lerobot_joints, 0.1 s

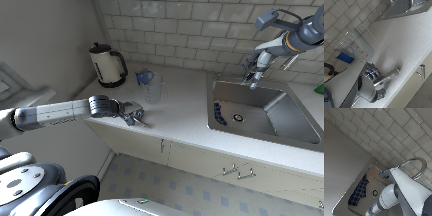R joints 88 45 -52 96 -116 100 -141, 514 -199 1157, 0 0 -100, 100 0 0, 96, tips 15 -12 123, 21 106 124, 4 106 125, -13 107 122, -28 104 102. L joints 56 83 -74 134 49 -51 46, 375 216 925, 0 0 -100, -96 30 0, 40, tips 15 -19 124, 21 -75 125, 4 -75 125, -12 -75 122, -27 -77 109. Torso joints 593. Head 14 50. Camera 114 19 1379, 62 16 -77, 25 -97 0
{"right_j1.pos": 87.6, "right_j2.pos": 44.7, "right_j3.pos": -51.8, "right_j4.pos": 95.8, "right_j5.pos": -116.2, "right_j6.pos": 99.9, "right_j7.pos": -140.5, "right_grip.pos": 100, "right_thumb_x.pos": 14.9, "right_thumb_y.pos": -12.0, "right_thumb_z.pos": 123.1, "right_index_x.pos": 21.1, "right_index_y.pos": 105.6, "right_index_z.pos": 124.2, "right_middle_x.pos": 3.9, "right_middle_y.pos": 106.3, "right_middle_z.pos": 125.3, "right_ring_x.pos": -12.6, "right_ring_y.pos": 106.7, "right_ring_z.pos": 121.6, "right_little_x.pos": -28.2, "right_little_y.pos": 104.3, "right_little_z.pos": 102.2, "left_j1.pos": 56.5, "left_j2.pos": 82.9, "left_j3.pos": -74.3, "left_j4.pos": 134.0, "left_j5.pos": 48.7, "left_j6.pos": -51.3, "left_j7.pos": 45.8, "left_grip.pos": 42, "left_thumb_x.pos": 15.1, "left_thumb_y.pos": -19.2, "left_thumb_z.pos": 124.0, "left_index_x.pos": 20.9, "left_index_y.pos": -74.7, "left_index_z.pos": 125.2, "left_middle_x.pos": 4.2, "left_middle_y.pos": -74.5, "left_middle_z.pos": 125.2, "left_ring_x.pos": -12.4, "left_ring_y.pos": -75.0, "left_ring_z.pos": 121.7, "left_little_x.pos": -27.4, "left_little_y.pos": -76.8, "left_little_z.pos": 109.3, "t1.pos": 592.7, "pan.pos": 14.3, "tilt.pos": 50.4}

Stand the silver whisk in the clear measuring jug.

{"right_j1.pos": 87.6, "right_j2.pos": 44.7, "right_j3.pos": -51.8, "right_j4.pos": 95.7, "right_j5.pos": -116.3, "right_j6.pos": 99.8, "right_j7.pos": -140.6, "right_grip.pos": 100, "right_thumb_x.pos": 14.9, "right_thumb_y.pos": -12.0, "right_thumb_z.pos": 123.1, "right_index_x.pos": 21.1, "right_index_y.pos": 105.6, "right_index_z.pos": 124.3, "right_middle_x.pos": 3.9, "right_middle_y.pos": 106.3, "right_middle_z.pos": 125.3, "right_ring_x.pos": -12.6, "right_ring_y.pos": 106.7, "right_ring_z.pos": 121.6, "right_little_x.pos": -28.2, "right_little_y.pos": 104.3, "right_little_z.pos": 102.2, "left_j1.pos": 56.0, "left_j2.pos": 82.9, "left_j3.pos": -74.6, "left_j4.pos": 133.7, "left_j5.pos": 48.2, "left_j6.pos": -50.7, "left_j7.pos": 45.9, "left_grip.pos": 42, "left_thumb_x.pos": 15.3, "left_thumb_y.pos": -19.2, "left_thumb_z.pos": 124.1, "left_index_x.pos": 20.9, "left_index_y.pos": -73.6, "left_index_z.pos": 125.2, "left_middle_x.pos": 4.1, "left_middle_y.pos": -74.4, "left_middle_z.pos": 124.9, "left_ring_x.pos": -12.4, "left_ring_y.pos": -74.8, "left_ring_z.pos": 121.6, "left_little_x.pos": -27.4, "left_little_y.pos": -76.7, "left_little_z.pos": 109.3, "t1.pos": 592.7, "pan.pos": 14.3, "tilt.pos": 50.4}
